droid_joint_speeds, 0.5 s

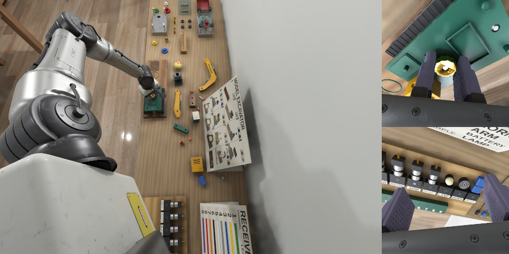R joints -57 2 0 142 0 -86 1, 60 -240 210, -2 -1 -100, 2 -100 1, 94. L joints 26 76 -87 79 83 -29 109, 252 603 103, 0 0 -100, -98 -21 0, 27. Torso joints 614. Base. Head 61 69. Camera 187 49 938, 18 31 -93, 87 -49 0

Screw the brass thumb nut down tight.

[0.00, 0.00, 0.00, 0.00, 0.00, 0.00, 0.00, 0.00, -0.02, 0.00, 0.02, -0.01, 0.02, -0.01, -2.24, 0.82, 0.000, 0.000, 0.000, 0.000, 0.00, 0.00]
